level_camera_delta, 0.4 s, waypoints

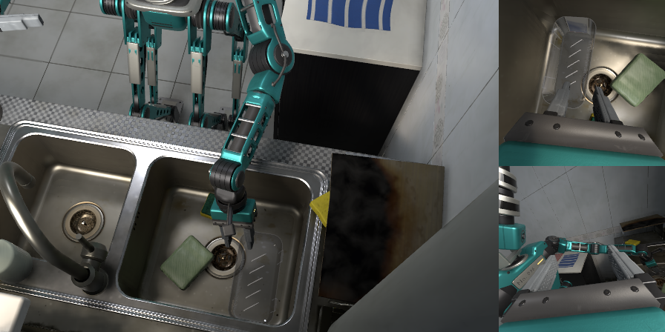R -414 704 659, 99 7 12, 11 16 -98, 94. L -53 1165 316, 9 89 -45, -97 18 16, 44. Camera 1883, -2 92 40, 100 2 0

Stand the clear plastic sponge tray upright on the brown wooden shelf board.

R500500500 L498575498503498499500
